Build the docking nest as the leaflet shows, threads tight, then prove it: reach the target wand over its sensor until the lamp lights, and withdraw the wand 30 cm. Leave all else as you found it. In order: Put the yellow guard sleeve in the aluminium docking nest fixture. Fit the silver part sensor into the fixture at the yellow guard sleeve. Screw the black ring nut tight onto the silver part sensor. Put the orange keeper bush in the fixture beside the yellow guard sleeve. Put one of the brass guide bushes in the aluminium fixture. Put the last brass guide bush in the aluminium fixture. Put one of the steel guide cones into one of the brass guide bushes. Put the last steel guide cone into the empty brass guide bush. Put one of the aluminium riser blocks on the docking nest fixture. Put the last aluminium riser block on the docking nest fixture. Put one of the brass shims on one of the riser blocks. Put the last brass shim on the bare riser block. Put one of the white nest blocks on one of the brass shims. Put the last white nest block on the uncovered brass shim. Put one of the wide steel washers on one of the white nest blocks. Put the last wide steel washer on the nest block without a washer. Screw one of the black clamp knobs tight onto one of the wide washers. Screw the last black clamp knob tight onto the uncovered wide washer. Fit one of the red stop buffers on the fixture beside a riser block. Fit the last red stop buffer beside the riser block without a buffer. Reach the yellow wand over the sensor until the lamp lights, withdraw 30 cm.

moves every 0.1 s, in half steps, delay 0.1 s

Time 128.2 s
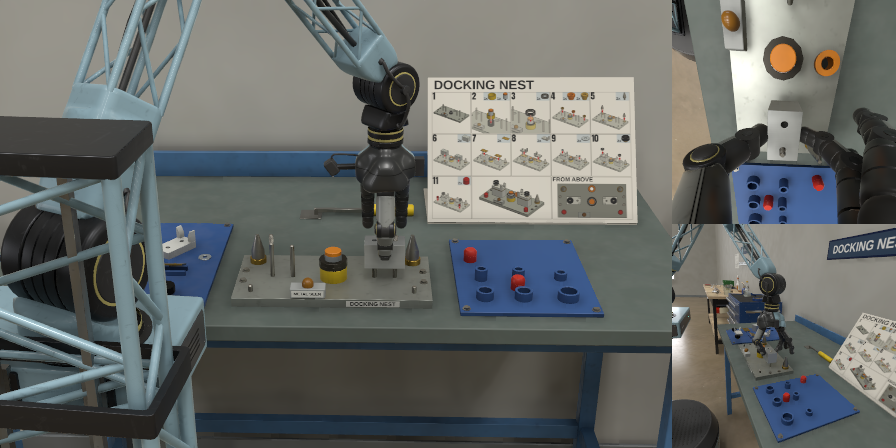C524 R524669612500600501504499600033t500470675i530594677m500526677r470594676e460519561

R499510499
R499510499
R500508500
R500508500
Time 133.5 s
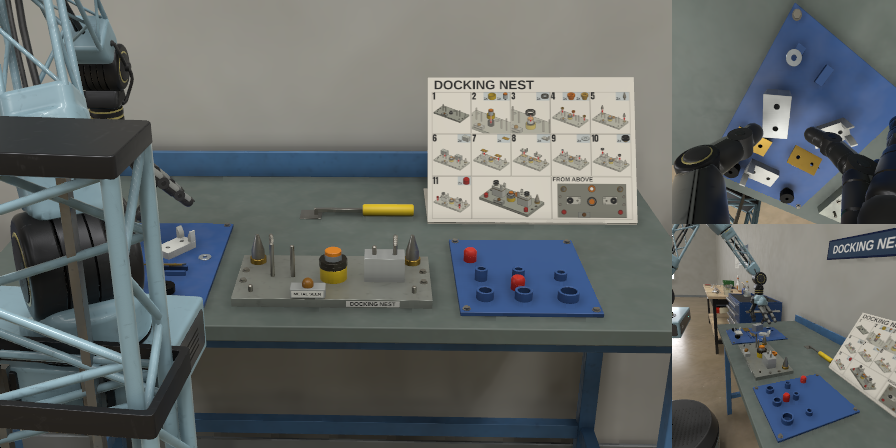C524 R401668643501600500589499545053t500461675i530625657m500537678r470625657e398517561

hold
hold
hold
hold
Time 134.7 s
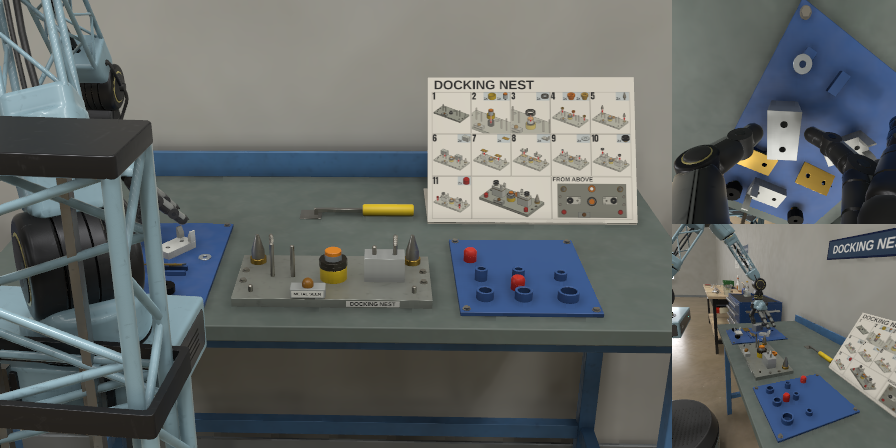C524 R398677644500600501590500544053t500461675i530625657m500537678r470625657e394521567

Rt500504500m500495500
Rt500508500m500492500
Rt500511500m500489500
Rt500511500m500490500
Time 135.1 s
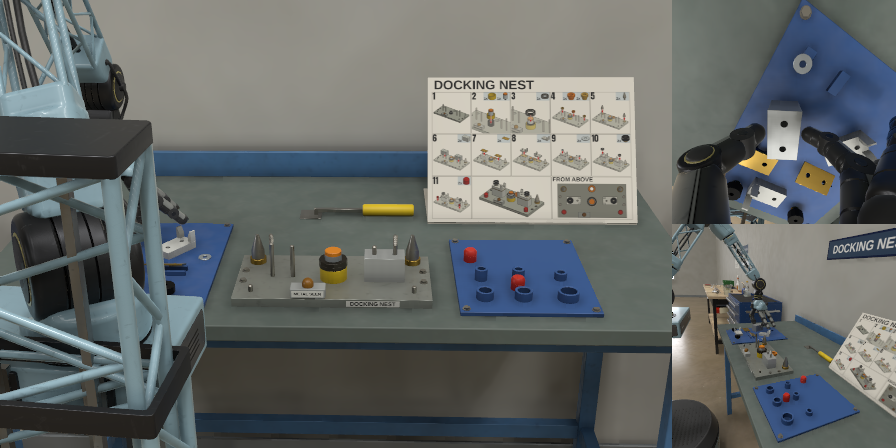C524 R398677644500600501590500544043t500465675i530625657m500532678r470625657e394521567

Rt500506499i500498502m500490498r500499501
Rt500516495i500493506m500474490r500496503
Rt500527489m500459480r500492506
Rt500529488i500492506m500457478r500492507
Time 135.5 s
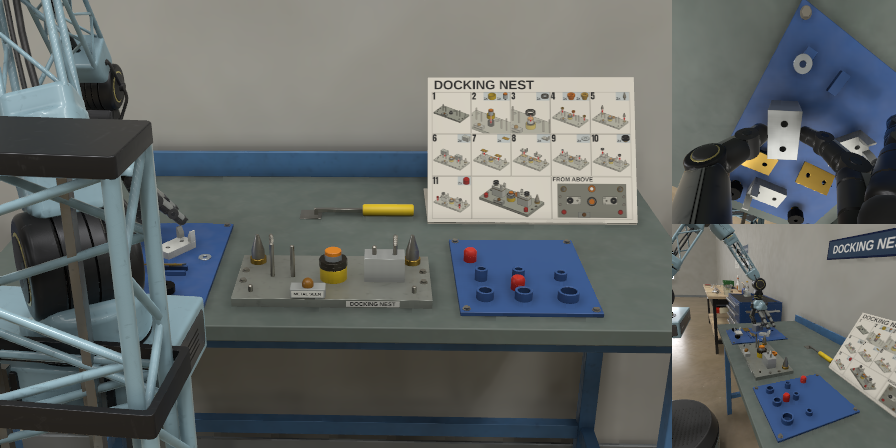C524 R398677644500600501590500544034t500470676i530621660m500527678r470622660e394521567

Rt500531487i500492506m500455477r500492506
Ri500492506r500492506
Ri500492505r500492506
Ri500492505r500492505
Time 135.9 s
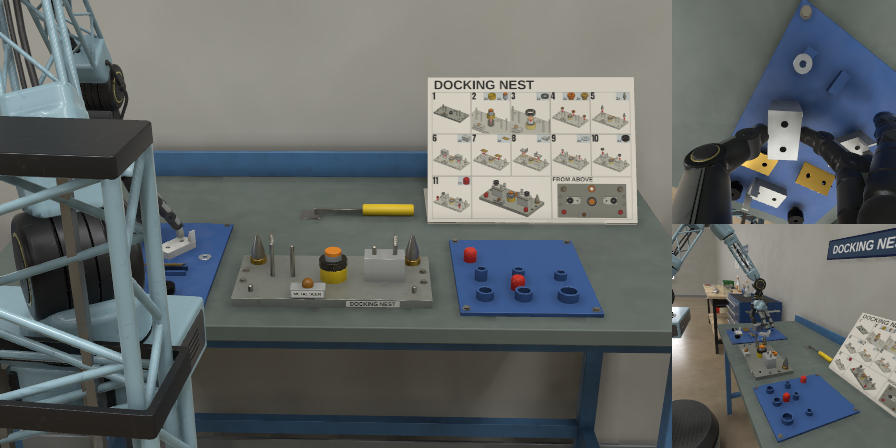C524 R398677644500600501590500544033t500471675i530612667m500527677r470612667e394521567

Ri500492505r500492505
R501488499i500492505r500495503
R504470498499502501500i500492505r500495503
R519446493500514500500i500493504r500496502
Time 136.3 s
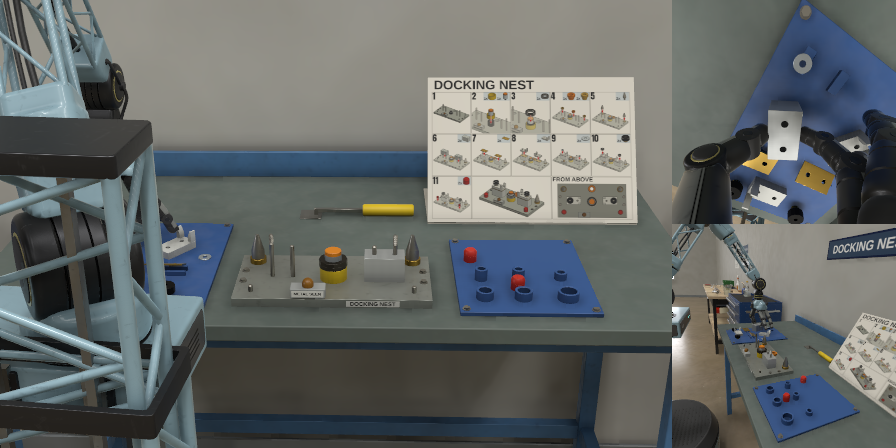C524 R398676643500600500590500544033t500471675i530603673m500527677r470604672e394521567

R546428485500532500500
R572426473500552500500
R592436466500566500500r500497501
R601452464500574500500
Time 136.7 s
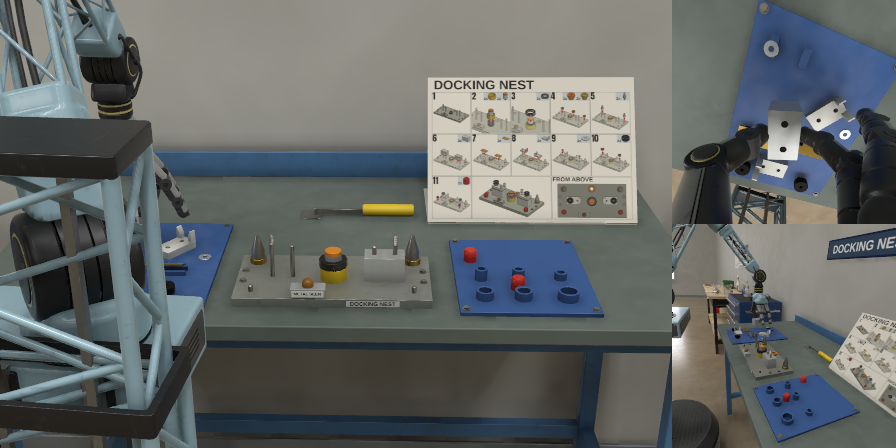C524 R409663640500600501598500519033t500471675i530598676m500527677r470600674e398514558

R607462461499578499500
R611468460499580499500i500499500r500496501
R611474460499580499500
R611478460499580499500
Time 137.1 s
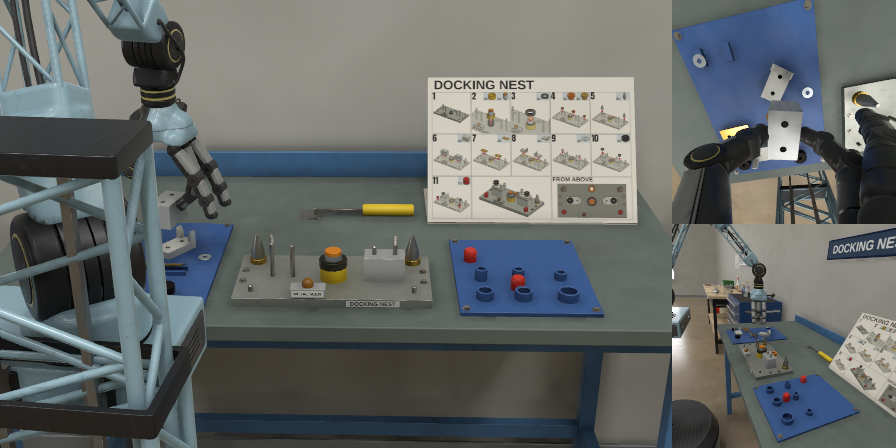C524 R430655632500600501594501465033t500471675i530597676m500527677r470596676e404510550

R611480460499582499500i500498500
R611482460499582499500
R612486458499582499500e506502505
R610490461499578499500
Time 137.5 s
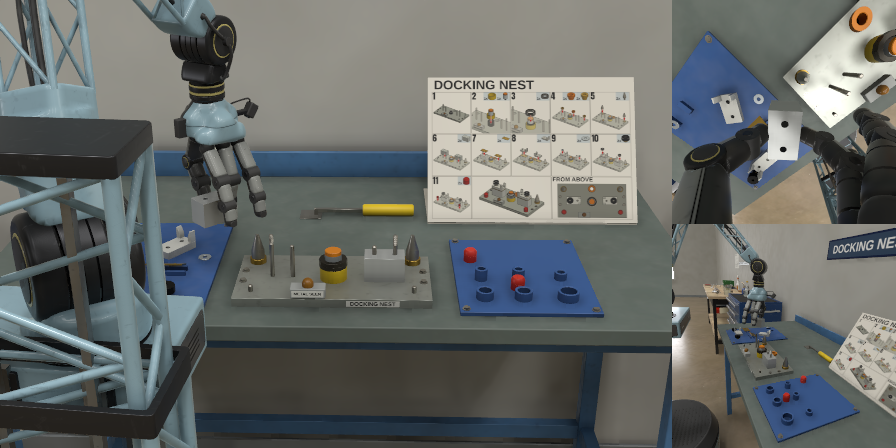C524 R452652624499600500560501420033t500471675i530594676m500527677r470594676e408508547

R605492463499576499500
R594496466500568497500
R580498470500558497500
R557504478499542499500
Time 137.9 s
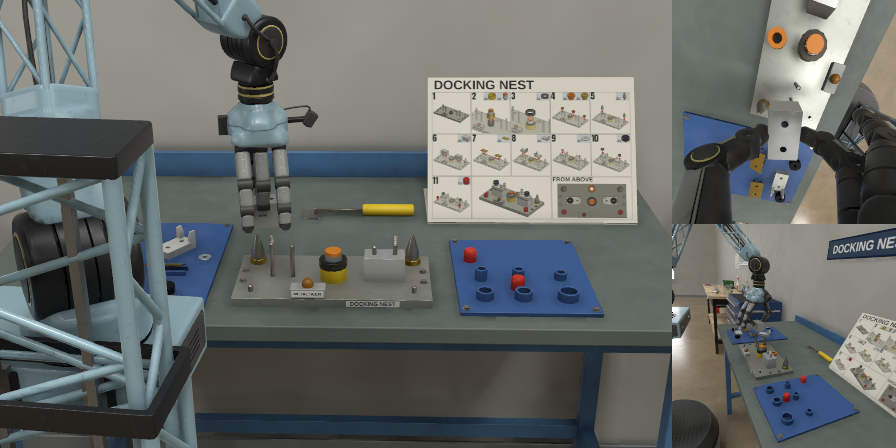C524 R474651616500600500508500400033t500471675i530594676m500527677r470594676e410510552

R535512488499526499500
R517514493
hold
R501498499501500499500
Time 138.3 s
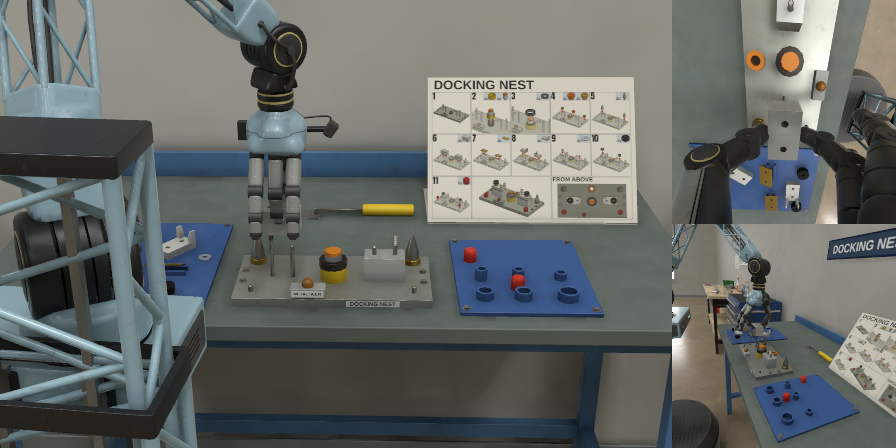C524 R479653614500600500497500400033t500471675i530594676m500527677r470594676e411511555

hold
R499498501
hold
hold
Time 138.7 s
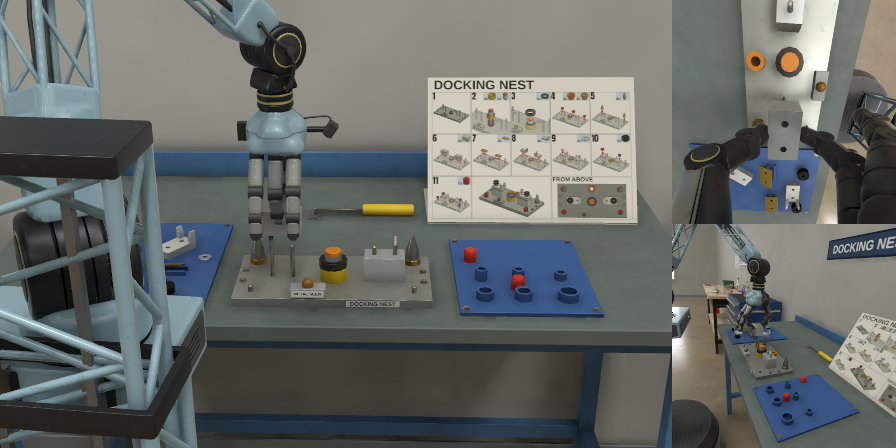C524 R479653614500600500496500400033t500471675i530594676m500527677r470594676e410511555

hold
R501500499499500501500
R503502500
R501504501
R500506500
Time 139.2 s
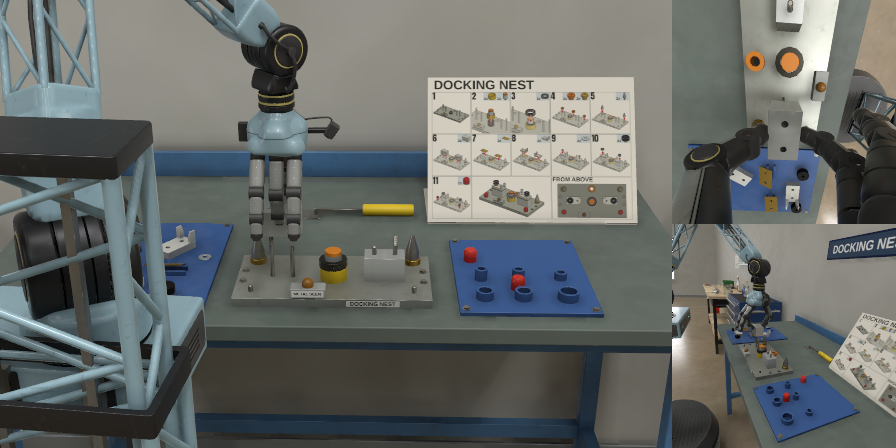C524 R479654614500600500496500400033t500471675i530594676m500527677r470594676e411512556

R499510499
R500510500
R500510500
R501510499
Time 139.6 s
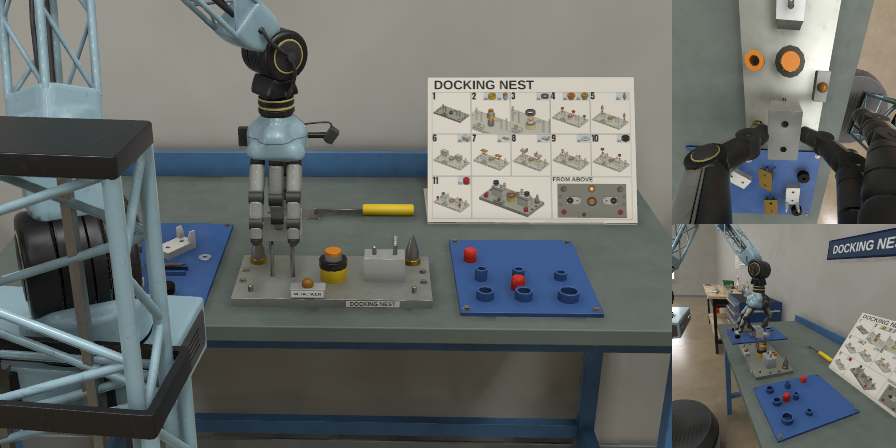C524 R479656614500600500496500400033t500471675i530594676m500527677r470594676e411512558

R501510499
R500510500
R500508500
R500510500
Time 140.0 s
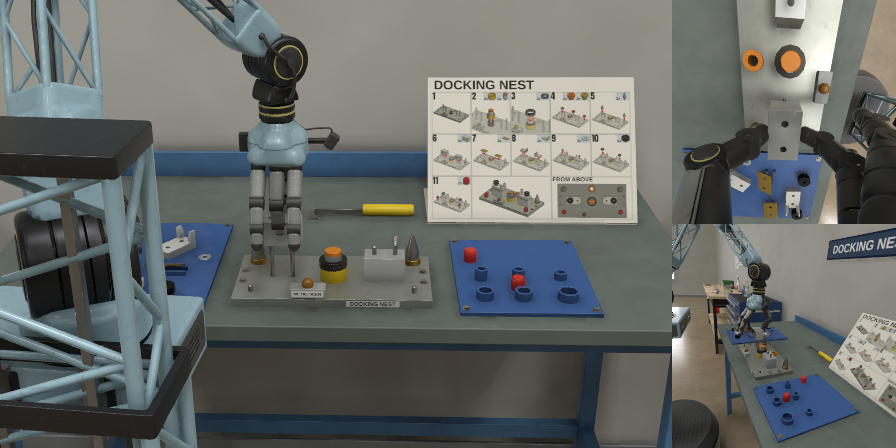C524 R479658614500600500497500400033t500471675i530594676m500527677r470594676e411513560

R500510500
R500510500
R500508500
R500510500
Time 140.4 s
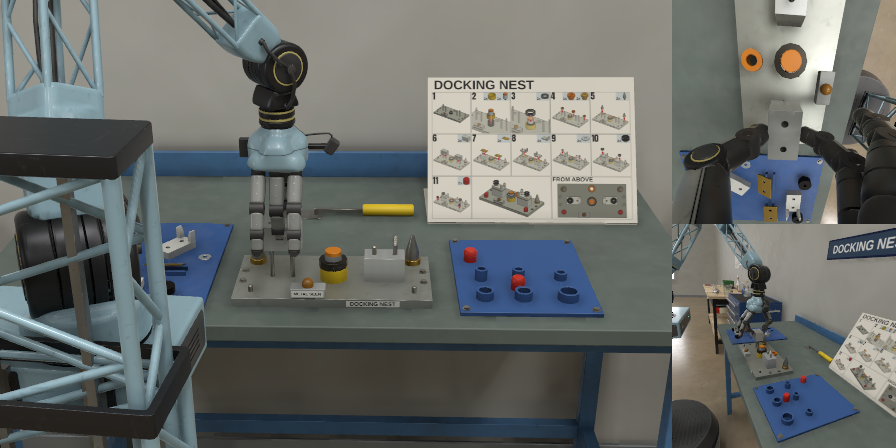C524 R479661614500600500496500400033t500471675i530594676m500527677r470594676e411514561

R500510500
R500510500
R500510500
R500510500
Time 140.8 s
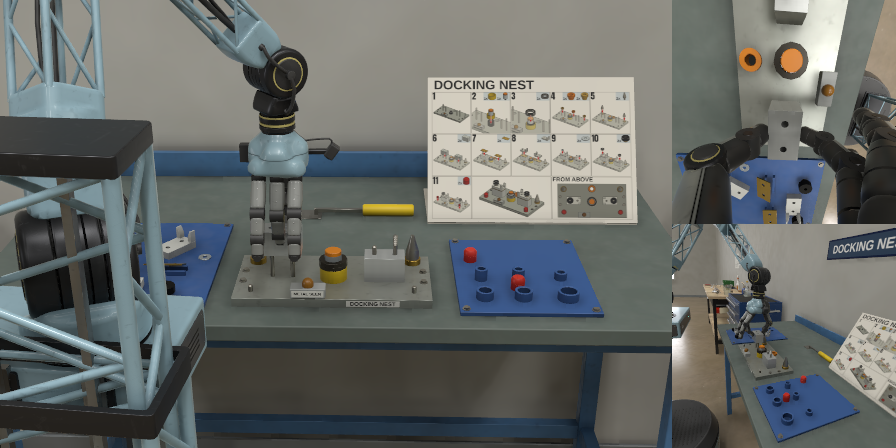C524 R479663614500600500497500400033t500471675i530594676m500527677r470594676e411515563

R500510500
R501508499
R501510499
R500510500
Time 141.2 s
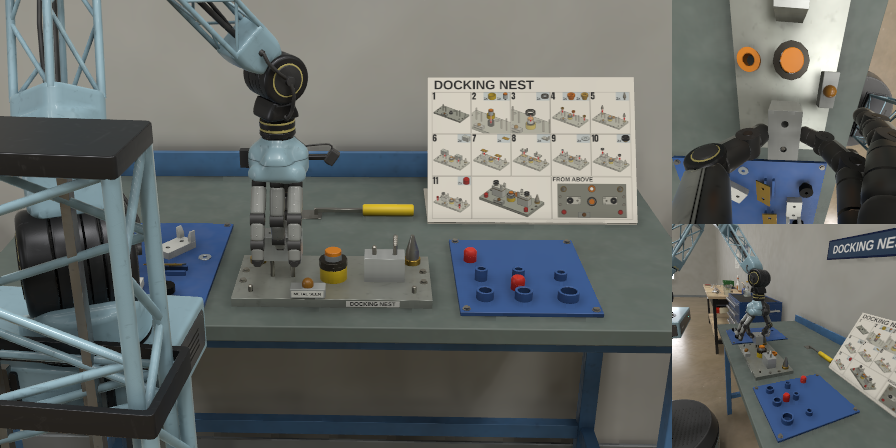C524 R479666614500600500496500400033t500471675i530594676m500527677r470594676e412516565

R500510500
R500510500
R500510500
R500510500
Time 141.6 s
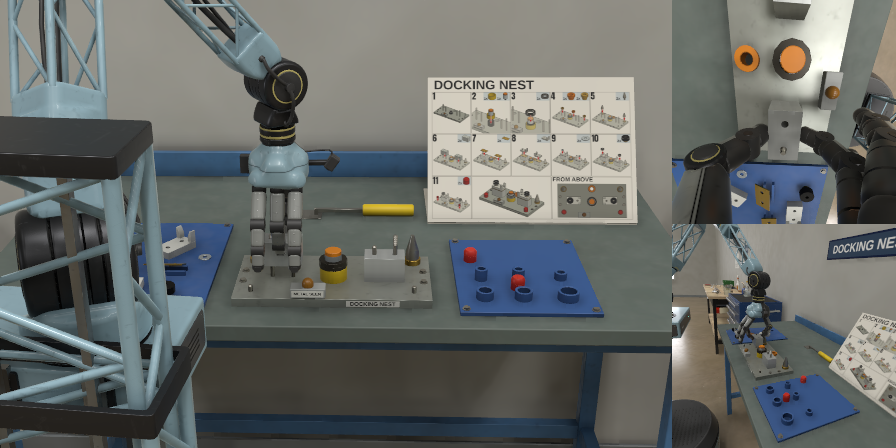C524 R479668614500600500496500400033t500471675i530594676m500527677r470594676e412517567

R500508500
R500508500
R500508500
R500510500
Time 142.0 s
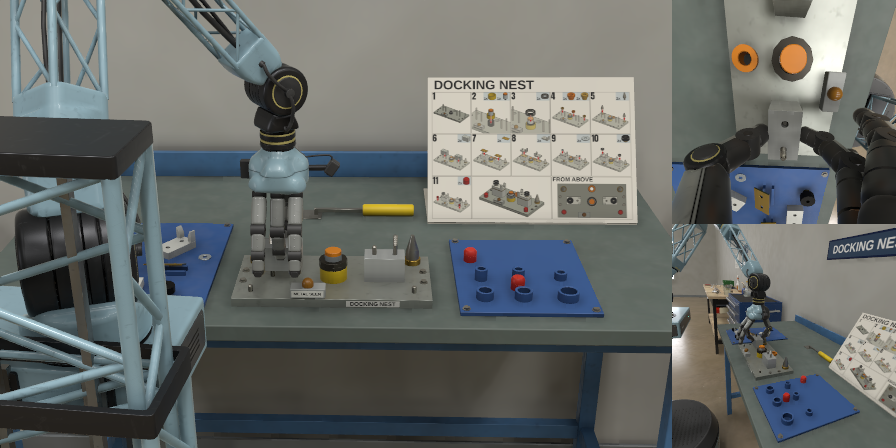C524 R479670614500600500496500400033t500471675i530594676m500527677r470594676e413518568

R500510500
R501510499
R501510499
R500510500
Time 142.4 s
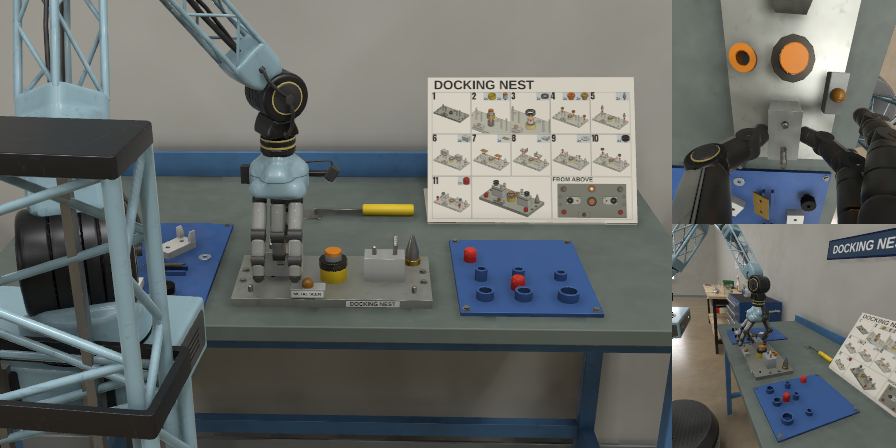C524 R479673614500600500496500400033t500471675i530594676m500527677r470594676e413519570

R500510500
R500508500
R500504500
hold
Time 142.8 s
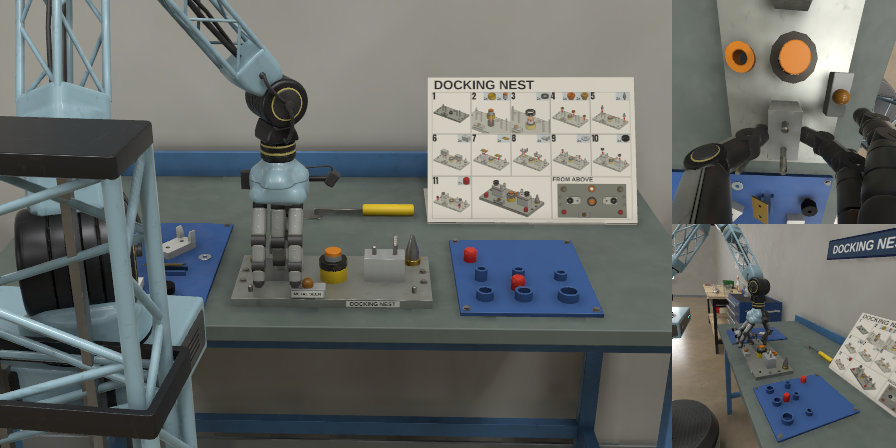C524 R479675614500600500496500400033t500471675i530594676m500527677r470594676e414520572

hold
R500502500t500516495m500475491
Rt500499500m500499500
Rm500500501
Rm500501500
Rt500499500
Ri500502499m500500499r500502499
Rt500495500i500504498m500504500r500504498
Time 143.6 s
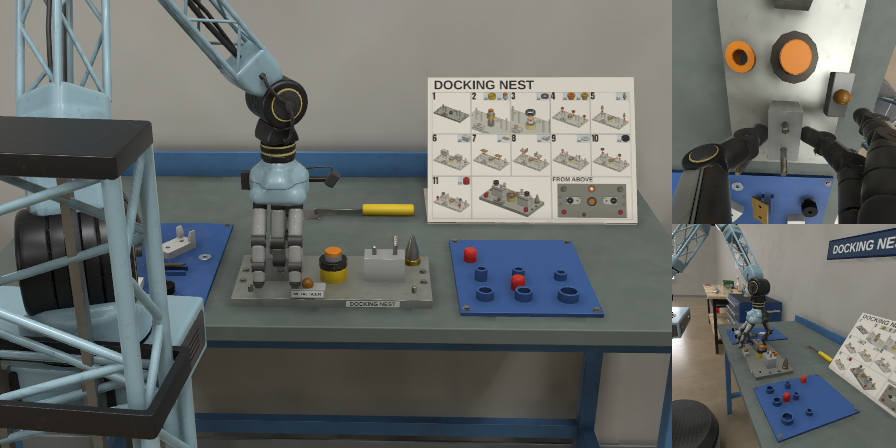C524 R479675614500600500496500400038t500468675i530594676m500530678r470594676e414520572

Rt500492500i500517491m500508500r500514493
Rt500492500i500520489r500522488
Rt500496500i500517490m500504500r500520488
Ri500515489r500515490
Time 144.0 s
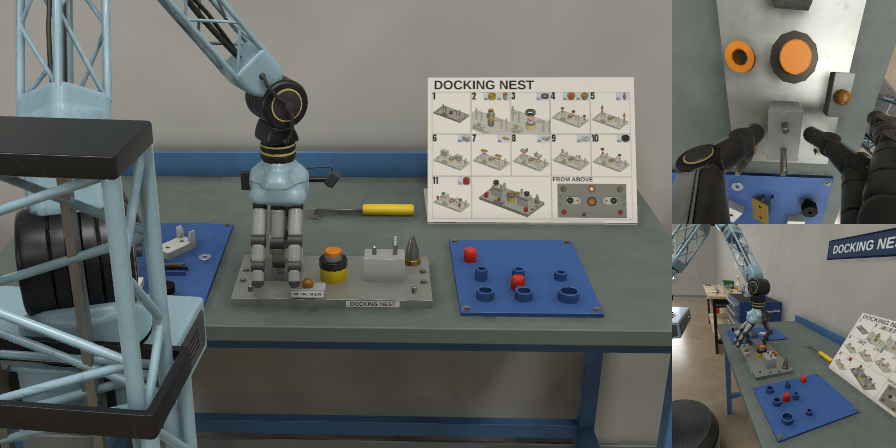C524 R479675614500600500496500400052t500462675i530611667m500537678r470611668e414520572

Ri500510492r500509492
R499490499499500499500t500498500i500508494m500502500r500507494
R497472500497498500500i500504497
R485450505497488500500
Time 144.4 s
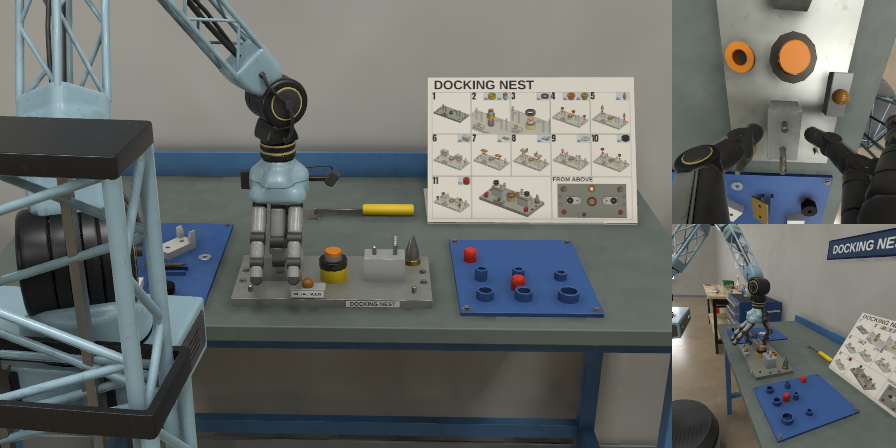C524 R479674614500600499497499400053t500461675i530624658m500537678r470623658e414520572

R468434512493472502500
R443432519487452502500i500501499
R422444524482436505500
R411464531479424508500
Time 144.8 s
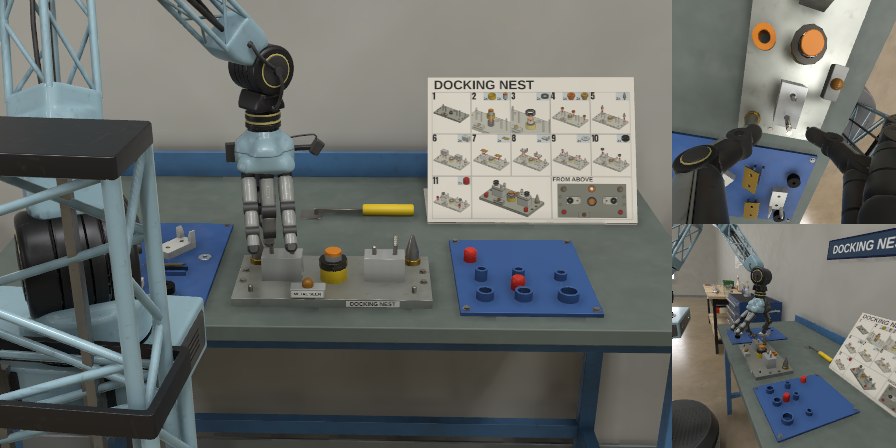C524 R469660617500600492526492404056t500459675i530623659m500539678r470625657e408515561

R405482531478420513500
R401498533478418515500
R403510531478420518500
R404520532479420521500
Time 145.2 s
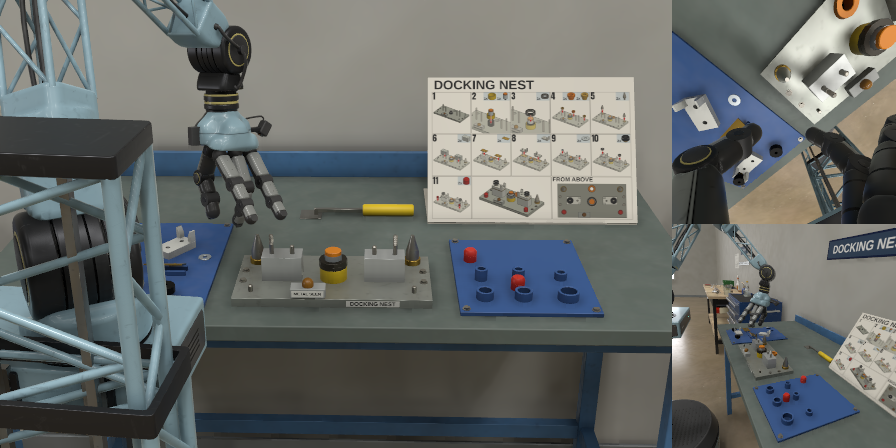C524 R452658622500598479569485430056t500459675i530623659m500539678r470625657e405515562

R404530533477422525500
R410542529479426527500
R415554526482434527500
R436556521487450523500
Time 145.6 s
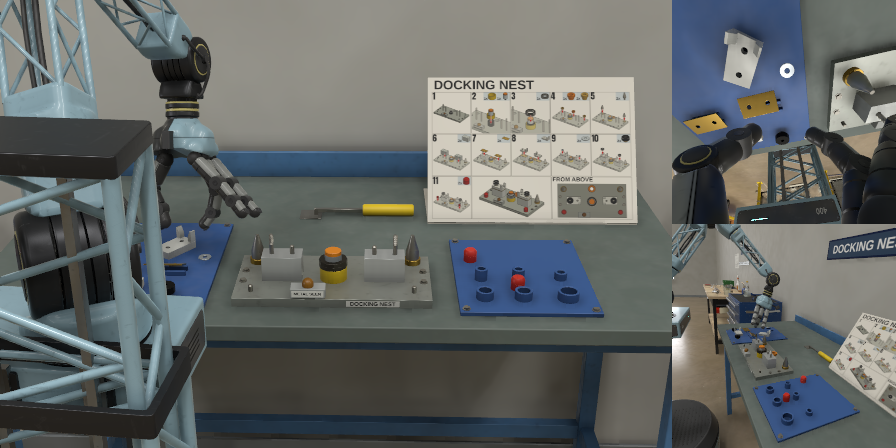C524 R433665628500593464597491478056t500459675i530623659m500539678r470625657e401522572

R460552512492472515500
R485536505498488509500
hold
R500504500
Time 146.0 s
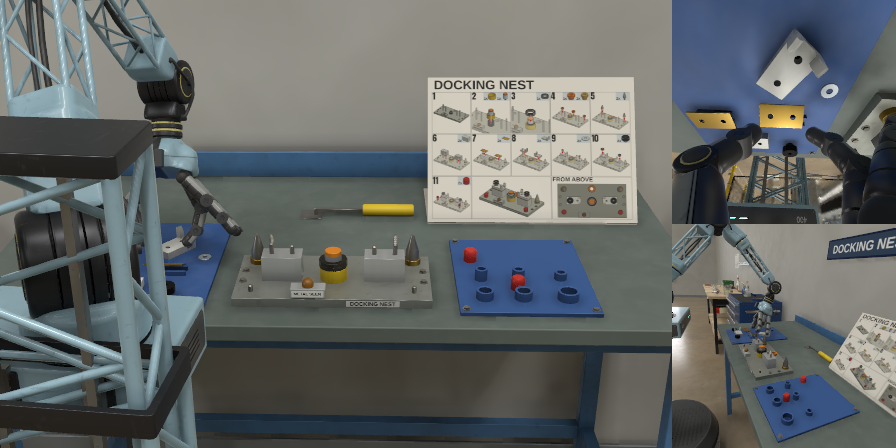C524 R426674630499591459600500498056t500459675i530623659m500539678r470625657e400530581

hold
R500500500
R500500500
R500512500
R500524500
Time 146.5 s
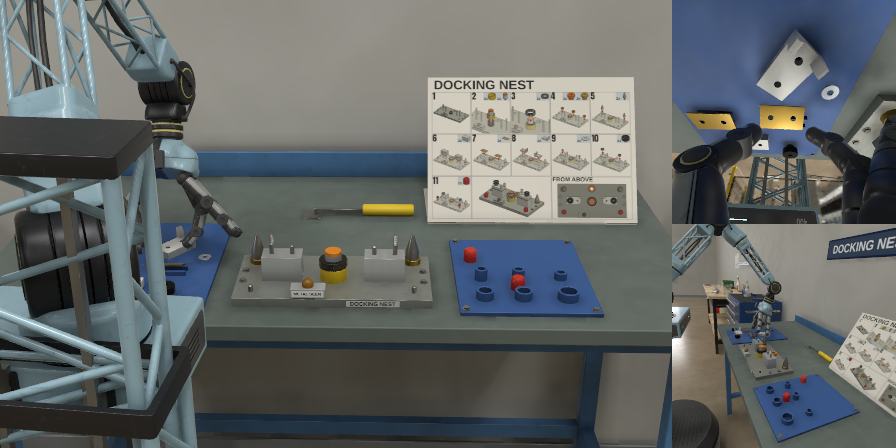C524 R426674630499591459600500497056t500459675i530623659m500539678r470625657e400529581

R500530500
R501526499
R501522499
R500518500
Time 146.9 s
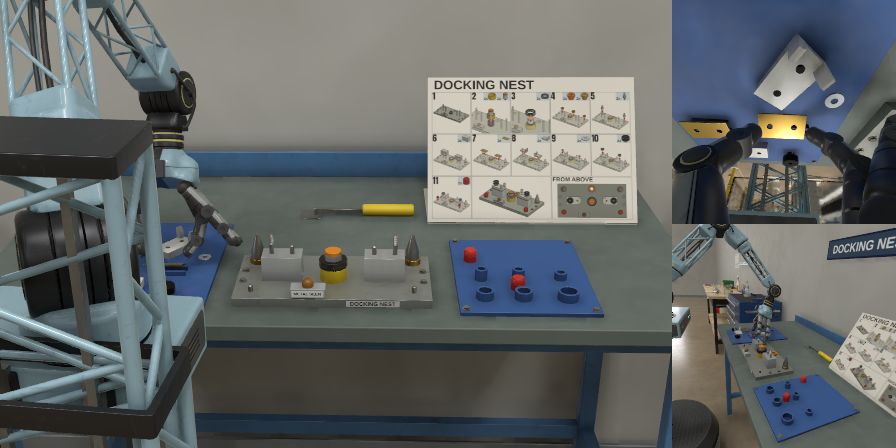C524 R426679630499591459600500497056t500459675i530623659m500539678r470625657e400532584

R500512500
hold
hold
Rt500501500m500499500
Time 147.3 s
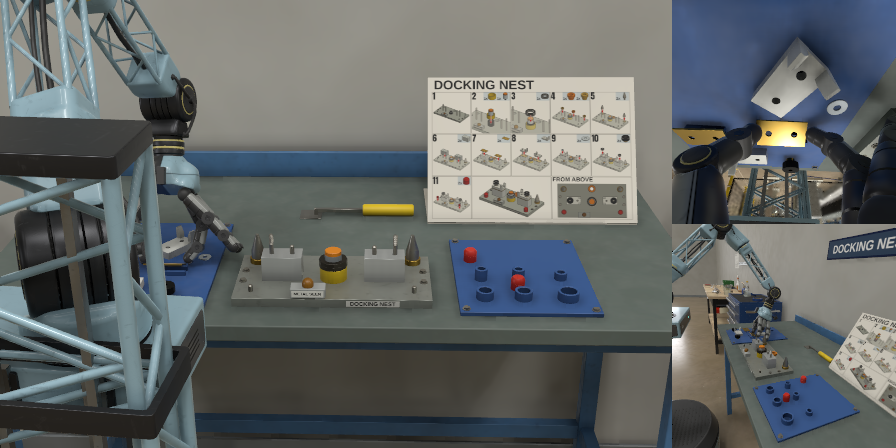C524 R426682630499591459600500497056t500459675i530623659m500539678r470625657e400533585

Rt500504500m500495500
Rt500508500m500492500
Rt500511500m500489500
Rt500501500i500502498m500497499
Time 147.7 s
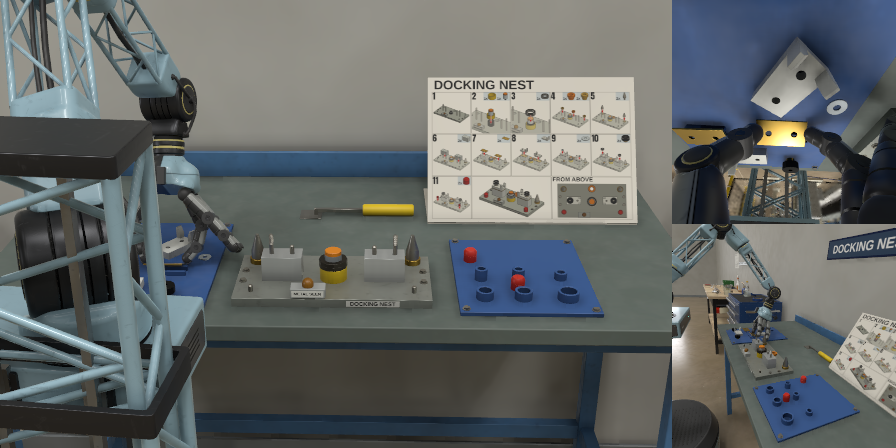C524 R426682630499591459600500497046t500464675i530623659m500534678r470625657e400533585

Rt500504499i500499500m500492498r500496504
Rt500508498i500495504m500486496r500493506
Rt500509498i500492506m500486496r500493506
Ri500493505r500492506
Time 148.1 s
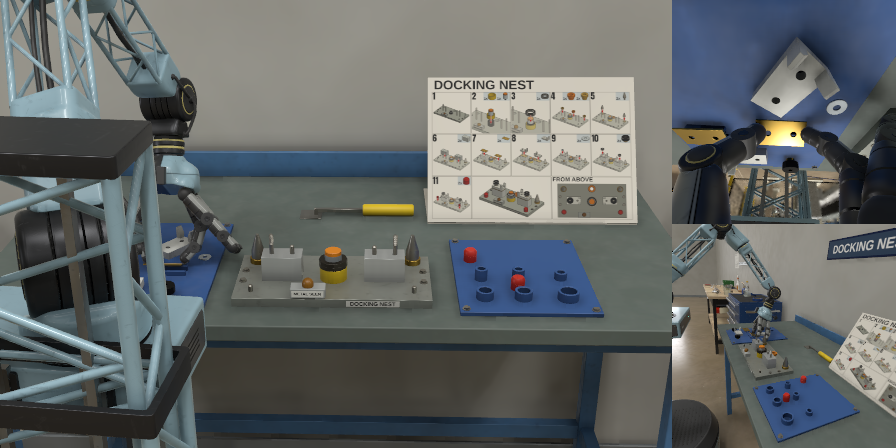C524 R426682630499591459600500497044t500465676i530618663m500532678r470622660e400533585

Ri500495503r500492506
Ri500499501r500492506
Ri500501499r500492505
Rr500492505
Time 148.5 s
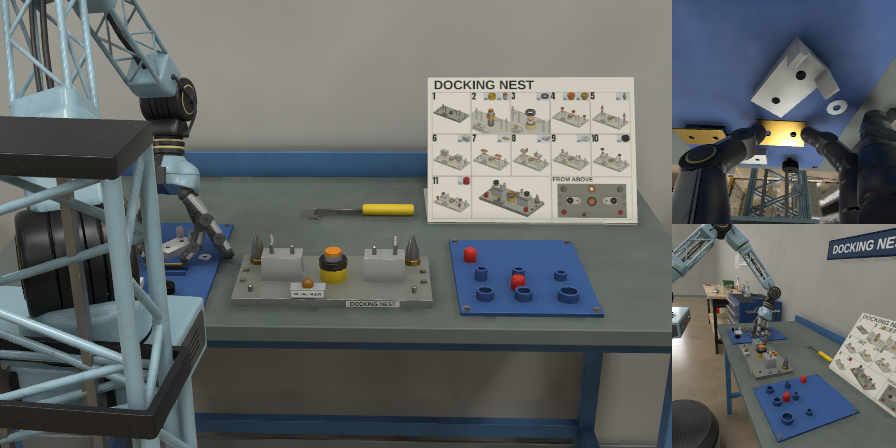C524 R426682630499591459600500497044t500465676i530606672m500532678r470612667e400533585

Rr500492505
Ri500503498r500492505
hold
hold
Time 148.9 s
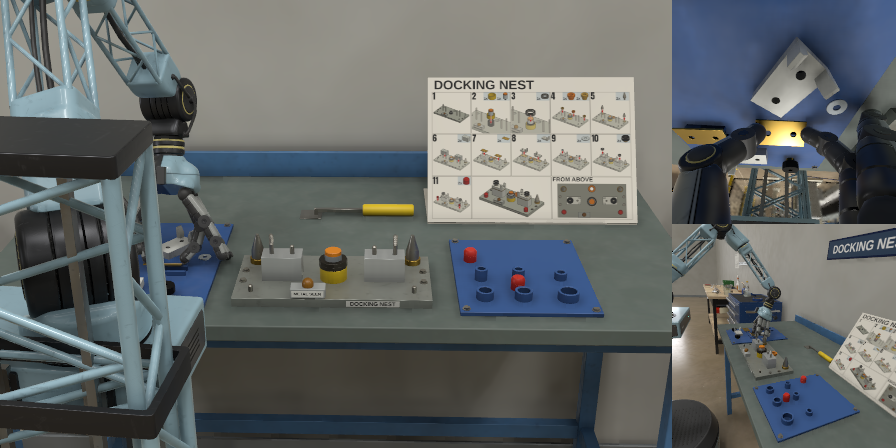C524 R426682630499591459600500497044t500465676i530603673m500532678r470603673e400533585

R499502499
hold
hold
R501482499
R504460498
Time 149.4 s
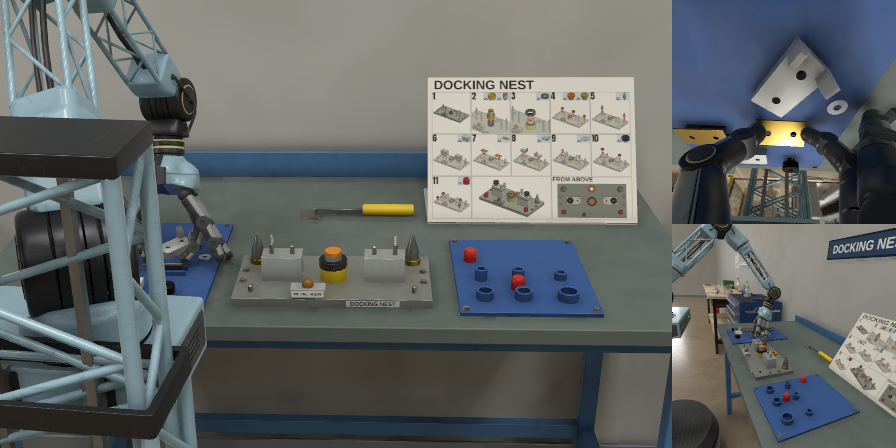C524 R426681630499591459600500497044t500465676i530604673m500532678r470600675e400533585

R514430496503500500500
R529414494504500498500
R556412491506500500500
R579422487508500500500
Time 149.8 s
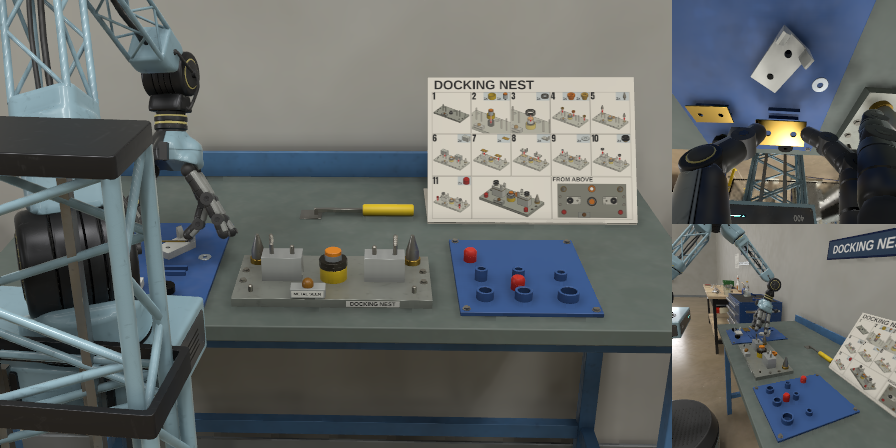C524 R431665629499593462600500497044t500465676i530604673m500532678r470600675e404524575

R597440484511500499500
R605452481511500499500e539468459
R609466479511500499500
R612474482511500499500
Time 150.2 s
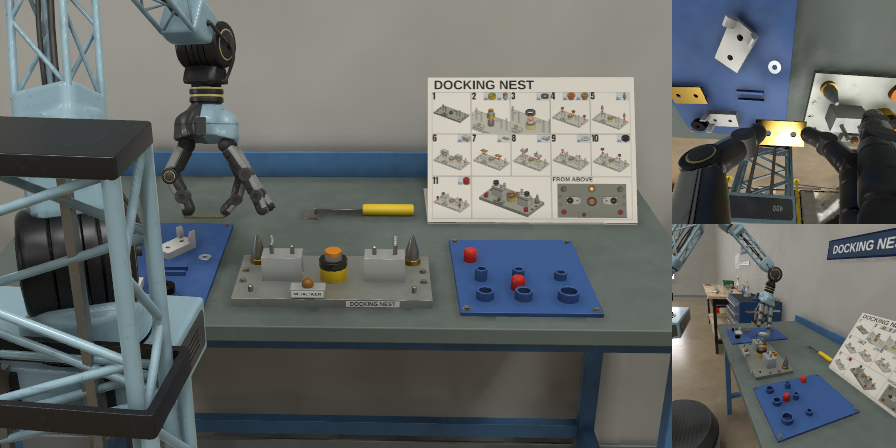C524 R449656626499595469600500497044t500465676i530604673m500532678r470600675e410518568

R614482481514500499500
R615488479514500499500
R615492479514502496500
R616494480514502496500
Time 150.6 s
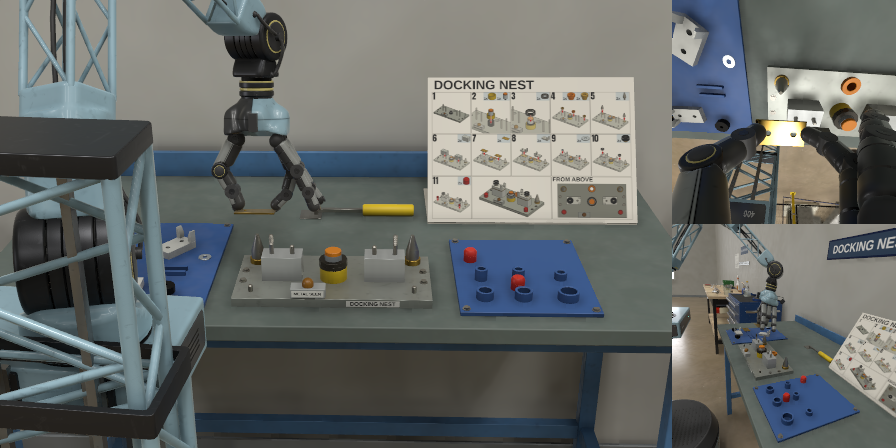C524 R472653622499598478600501497044t500465676i530604673m500532678r470600675e420514563

R615500479514500499500
R615504479514500499500
R615506479514500499500
R612508479514502496500
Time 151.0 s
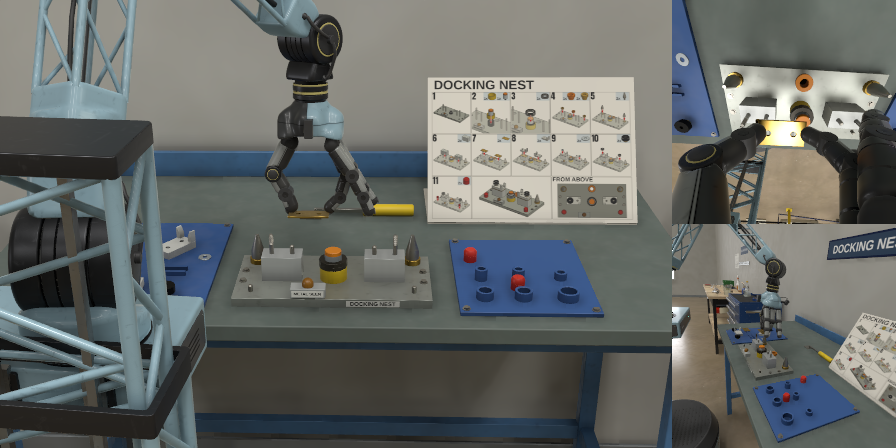C524 R498653618499599489600501496044t500465676i530604673m500532678r470600675e433514562

R609510479514502496500
R601512483513500498500
R586512485511500499500
R570514487508500500500
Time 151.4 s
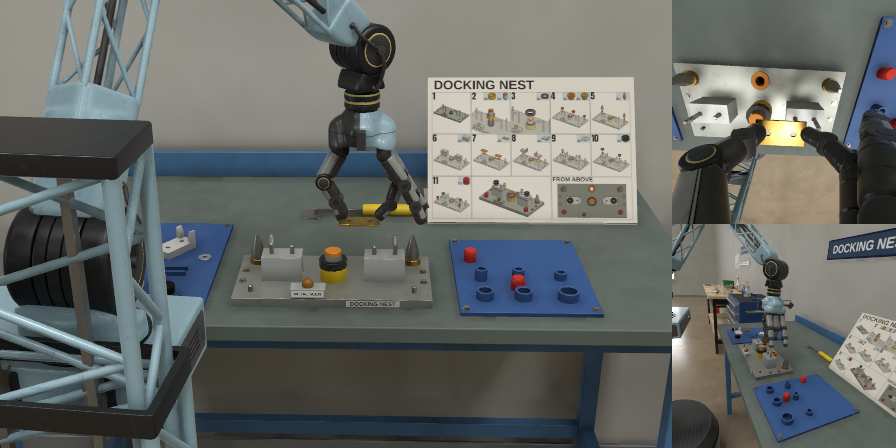C524 R516655615500600496600500496044t500465676i530604673m500532678r470600675e441516563

R546516490507502498500
R525518496
R508514500
hold
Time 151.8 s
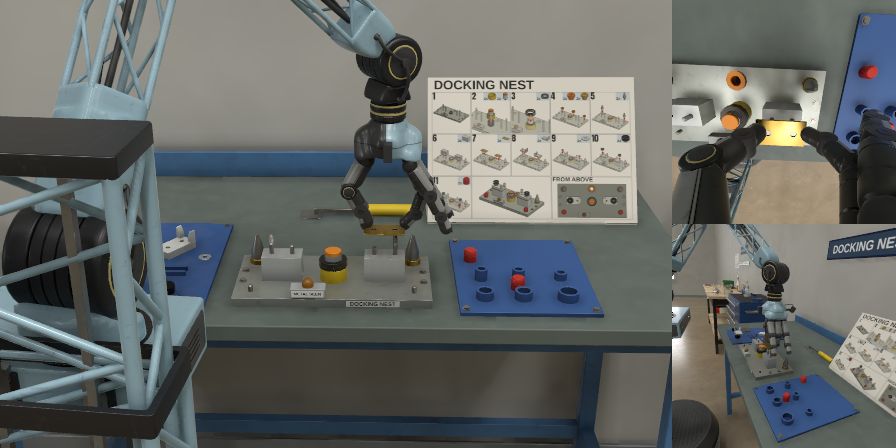C524 R525659614500600500600500495044t500465676i530605673m500532678r470600675e448518565

hold
hold
hold
hold
R500502500
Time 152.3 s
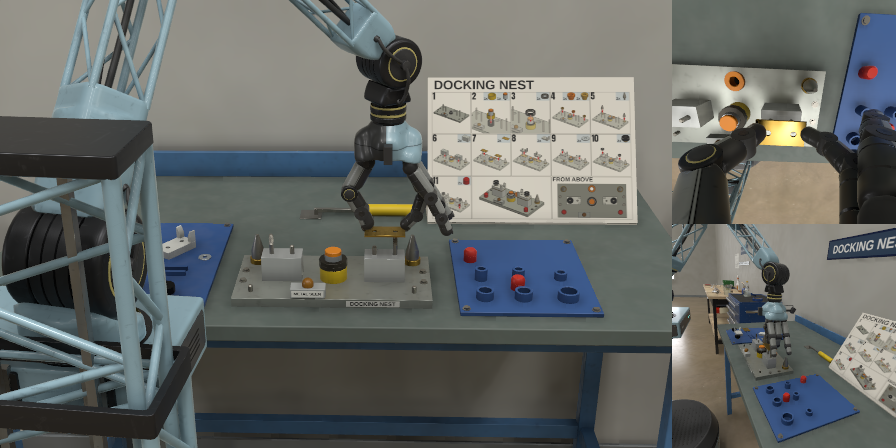C524 R525659614500600500600500495044t500465676i530605673m500532678r470600675e448518565

R500506500
R500510500
R499510499
R499510499
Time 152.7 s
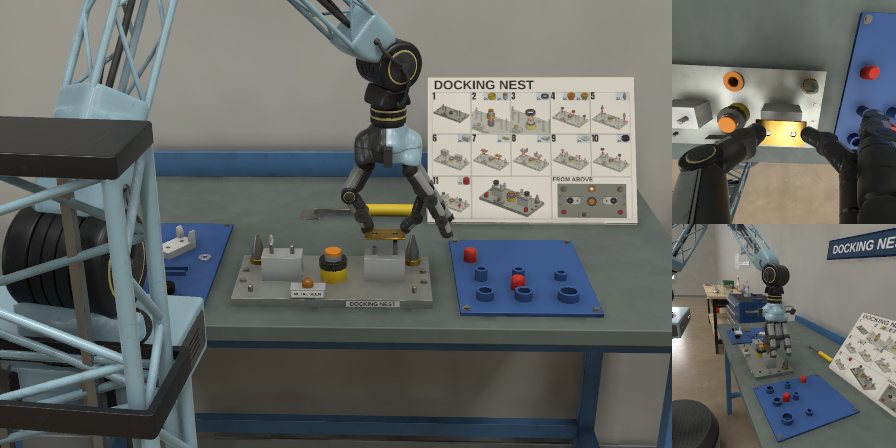C524 R525661614500600500600500495044t500465676i530605672m500532678r470600675e449519566

R500512500
R500512500
R500512500
R500510500
